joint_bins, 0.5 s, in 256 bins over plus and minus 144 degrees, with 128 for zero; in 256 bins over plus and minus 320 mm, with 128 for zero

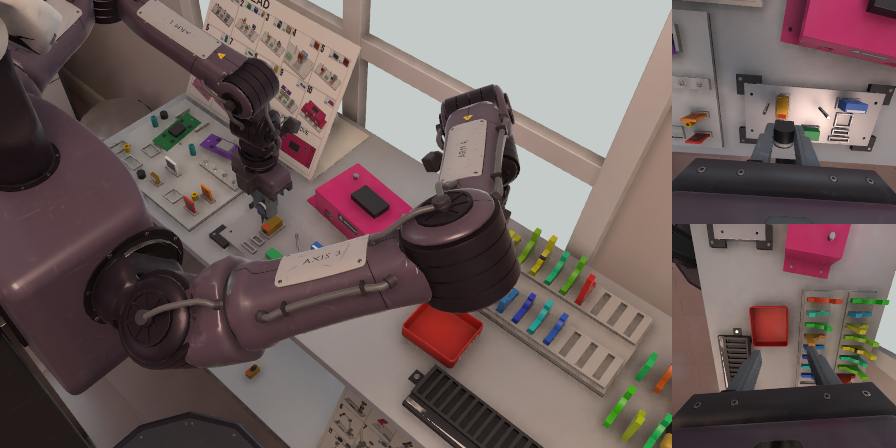R joints 127 44 -136 92 -70 25 -145, 525 -311 203, 0 1 -100, 99 13 0, 60. L joints 99 23 -111 106 -71 3 -8, 423 62 99, 0 1 -100, 0 -100 -1, 25. Torso joints 818. Base. Camera -73 -594 1038, 46 44 -77, 69 -73 0

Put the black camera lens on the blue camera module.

128 128 128 128 128 128 128 140 125 110 126 114 132 130 134 0 129 128 128 128
